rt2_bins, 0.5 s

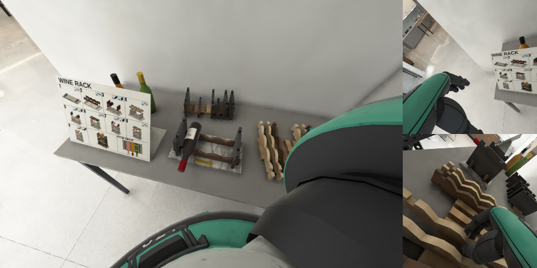R 176 -636 39, 3 5 -100, 52 85 6, 8, tips 15 35 124, 23 58 125, 6 58 126, -10 40 62, -21 39 56. L 484 355 517, 0 0 -100, -100 0 0, 96, tips 15 12 123, 21 -106 124, 4 -106 125, -13 -107 122, -28 -104 102. Base. Head -27 50. Camera 93 -35 603, 53 -29 -80, -45 -89 3

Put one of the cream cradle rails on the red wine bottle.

0 128 128 168 128 128 128 255 128 128 128 128 128 128 128 128 128 128 128 126 128 129 127 128 128 128 128 128 128 0 128 128 128 128 128 128 128 128 128 128 128 128 128 128 128 128 128 128 128 128
